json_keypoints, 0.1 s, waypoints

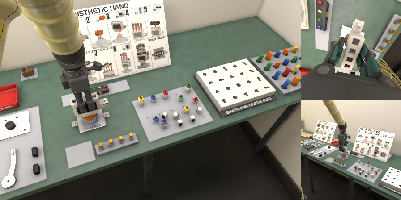R 695 -315 111, -1 0 -100, -95 -30 1, 44. Base. Camera 185 -496 751, 62 -5 -78, -6 -100 2
{"arm": {"points": [696.1, -314.3, 230.7, 725.5, -304.9, 110.4, 664.9, -324.1, 110.9]}, "base": [0.0, 0.0, 0.000]}

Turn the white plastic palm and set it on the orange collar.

{"arm": {"points": [695.2, -313.7, 232.2, 727.4, -304.1, 112.0, 662.1, -323.8, 112.3]}}
